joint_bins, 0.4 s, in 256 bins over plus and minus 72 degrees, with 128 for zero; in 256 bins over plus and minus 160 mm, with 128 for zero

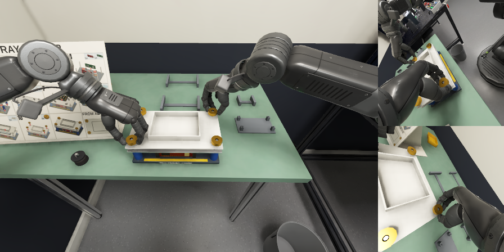R joints 110 38 -86 101 81 -64 29, 562 -73 98, 1 0 -100, 79 62 1, 14, tips 7 33 123, 24 66 125, 5 58 123, -9 42 56, -22 42 51. L joints 111 57 -87 108 123 -70 -43, 447 160 99, 1 0 -100, 4 100 0, 17, tips 29 -31 123, 24 -68 126, 4 -57 123, -10 -42 56, -22 -42 51. Torso joints 163. Base. Head 1 35. Camera 183 1 421, 69 1 -72, 1 -100 0

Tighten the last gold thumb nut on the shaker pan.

128 128 128 128 128 128 128 70 130 121 128 128 133 128 128 135 129 128 127 129 128 128 129 128 128 128 128 128 128 128 76 125 133 128 128 123 128 128 120 129 128 129 129 128 128 128 128 128 128 128 128 128
